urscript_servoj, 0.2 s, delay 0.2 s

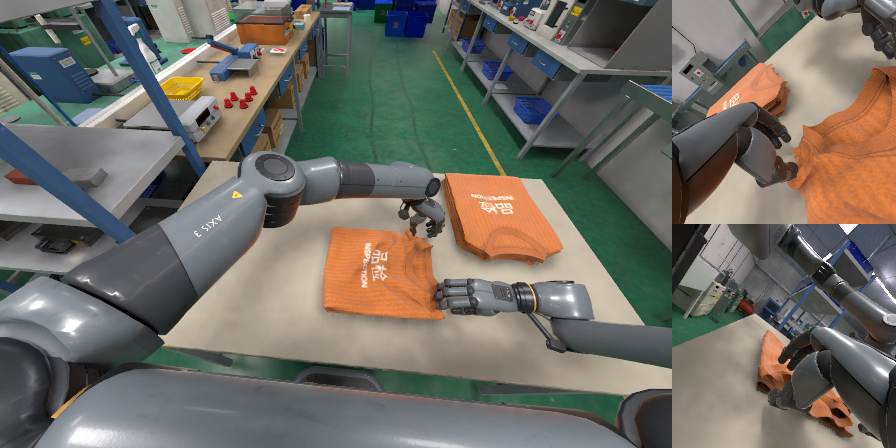R joints 59 95 -124 109 12 58 21, 329 -257 47, 4 56 -82, 7 82 57, 42, tips 17 17 124, 26 76 124, 6 76 124, -15 76 121. L joints 86 3 -93 51 121 -39 -40, 557 -225 48, 0 0 -100, 0 100 0, 32, tips 17 -23 123, 26 -71 125, 6 -71 124, -15 -71 121. Torso joints 664. Base. Head 5 52. Camera 125 6 612, 61 5 -79, 9 -100 0
servoj([1.0227, 1.6611, -2.1568, 1.9013, 0.2044, 1.0191, 0.3731]) # right
rq_move(143) # right
set_thumb([0.017, 0.017, 0.124]) # right
set_index([0.026, 0.076, 0.124]) # right
set_middle([0.006, 0.076, 0.124]) # right
set_ring([-0.015, 0.076, 0.121]) # right
servoj([1.5096, 0.0453, -1.6289, 0.8981, 2.1038, -0.6767, -0.6969]) # left
rq_move(171) # left
set_thumb([0.017, -0.023, 0.123]) # left
set_index([0.026, -0.071, 0.125]) # left
set_middle([0.006, -0.071, 0.124]) # left
set_ring([-0.015, -0.071, 0.121]) # left
set_torso([0.664])
set_base([0.000, 0.000, 0.0000])
set_head([0.0876, 0.9090])

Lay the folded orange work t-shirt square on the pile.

servoj([1.0836, 1.7739, -2.1522, 1.9163, 0.0926, 1.0368, 0.4934]) # right
set_thumb([0.017, 0.017, 0.123]) # right
set_middle([0.006, 0.077, 0.124]) # right
servoj([1.5756, 0.0069, -1.6332, 0.8567, 2.1449, -0.6950, -0.6713]) # left
rq_move(170) # left
set_thumb([0.016, -0.022, 0.123]) # left
set_index([0.025, -0.071, 0.125]) # left
set_base([0.000, 0.000, -0.0003])
set_head([0.0859, 0.9084])
